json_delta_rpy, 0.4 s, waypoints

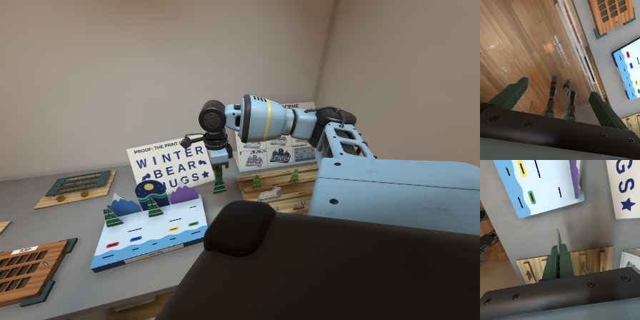R 386 -461 156, -1 1 -100, 69 -73 -1, 3. L 494 125 331, 0 0 -100, 0 -100 0, 110. Base. Head -63 34. Camera 118 -79 538, 37 -74 -56, -89 -45 0

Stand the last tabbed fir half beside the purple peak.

{"right": {"position": {"x": 68.9, "y": 42.6, "z": -24.0}, "rotation": {"roll": 0.0, "pitch": -0.4, "yaw": 0.8}, "grip": 0.00}, "left": {"position": {"x": 0.0, "y": 0.1, "z": -0.1}}}
